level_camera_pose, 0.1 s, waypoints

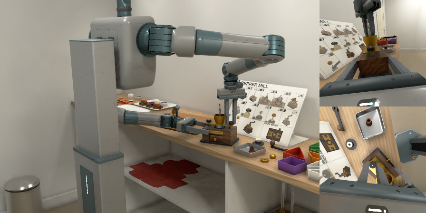R 336 495 1810, 0 100 0, -99 0 -17, 24. L 243 549 1861, 87 9 -49, -49 0 -87, 100. Base. Camera 607, -1 22 98, 100 3 0
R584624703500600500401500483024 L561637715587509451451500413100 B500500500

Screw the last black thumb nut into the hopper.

R584624703500600500405500532010 L561637716588509453453500412090
